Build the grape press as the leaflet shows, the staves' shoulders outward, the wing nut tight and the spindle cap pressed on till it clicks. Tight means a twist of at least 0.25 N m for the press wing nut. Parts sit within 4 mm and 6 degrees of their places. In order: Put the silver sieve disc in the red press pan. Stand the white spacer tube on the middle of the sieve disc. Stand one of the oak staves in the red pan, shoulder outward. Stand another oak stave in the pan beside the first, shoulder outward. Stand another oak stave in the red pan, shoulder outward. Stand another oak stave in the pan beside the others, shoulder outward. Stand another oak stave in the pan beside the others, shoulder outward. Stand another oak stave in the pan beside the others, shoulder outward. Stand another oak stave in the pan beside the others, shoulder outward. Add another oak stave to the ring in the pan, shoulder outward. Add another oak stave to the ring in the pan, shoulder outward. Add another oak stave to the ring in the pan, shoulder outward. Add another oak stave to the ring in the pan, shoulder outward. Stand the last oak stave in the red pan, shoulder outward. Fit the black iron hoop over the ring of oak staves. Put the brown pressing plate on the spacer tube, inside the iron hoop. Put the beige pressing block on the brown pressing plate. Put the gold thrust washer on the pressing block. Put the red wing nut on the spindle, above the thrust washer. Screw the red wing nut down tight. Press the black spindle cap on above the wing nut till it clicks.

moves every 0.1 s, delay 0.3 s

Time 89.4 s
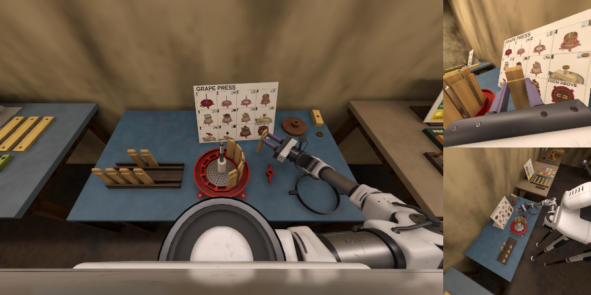C555 R548642364425500566566500575033e589585255 E500554

hold
hold
hold
R499503500
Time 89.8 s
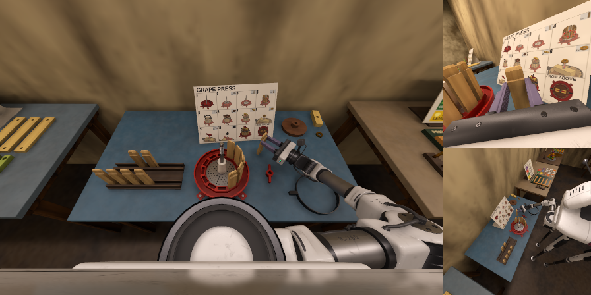C555 R549644365425501566566500575033e589586256 E500554

R499507500
R500510500
R500510500500500500523
hold
R500502500
